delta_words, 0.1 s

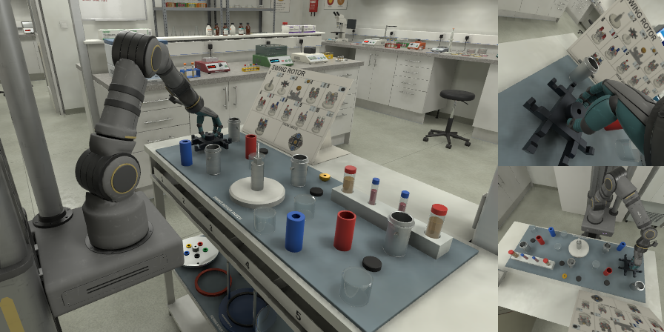R -137 397 1129, 0 100 0, 83 0 56, 28, tips 13 19 104, 18 59 105, 3 60 105. Base. Camera 462, 0 42 91, 100 -1 0

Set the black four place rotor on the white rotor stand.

R right 11 up 46 near 21 close 16t502525492i499481494m501490497 B500500500
